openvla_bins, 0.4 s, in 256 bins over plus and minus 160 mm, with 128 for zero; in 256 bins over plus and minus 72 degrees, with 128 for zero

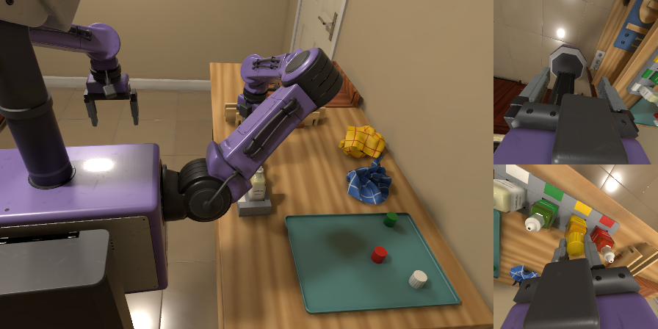R 13 -98 1103, -8 75 65, -71 -50 49, 32. L -351 -120 945, -8 76 65, 98 -6 19, 94. Base. Camera 801, 8 -76 -65

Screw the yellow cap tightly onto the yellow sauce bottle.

128 128 129 123 176 169 60 128 128 128 128 128 128 255 128 128 128
